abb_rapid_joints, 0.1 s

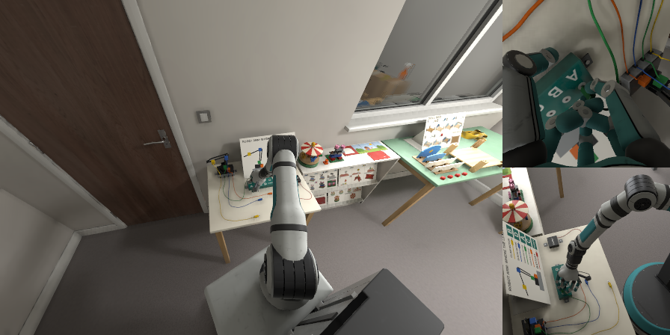R joints 33 65 86 76 28 -88, 667 -258 55, 53 21 -82, 84 -30 46, 52, tips 0 -70 146, 11 -5 147, -12 -18 92, -7 9 147, 14 5 119. Torso joints 737. Base. Camera 11 143 966, 60 -37 -71, -52 -86 0
MoveAbsJ [33.2,65.0,86.0,76.2,28.4,-87.9], vmax, fine, tool0;
g_MoveTo 52.3;
Set_thumb [0.0,-69.5,146.5];
Set_index [10.8,-4.6,146.8];
Set_middle [-12.3,-17.7,91.5];
Set_ring [-7.4,8.6,147.1];
Set_little [13.6,4.8,118.6];
Set_torso [736.7];
Set_base [0.0,0.0,0.0];

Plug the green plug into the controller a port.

MoveAbsJ [33.0,65.6,85.5,76.2,28.2,-87.8], vmax, fine, tool0;
g_MoveTo 37.3;
Set_thumb [0.0,-69.7,146.4];
Set_index [-1.7,1.5,139.0];
Set_middle [-12.0,-16.6,93.7];
Set_ring [2.2,-1.7,139.2];
Set_little [15.9,5.6,115.2];
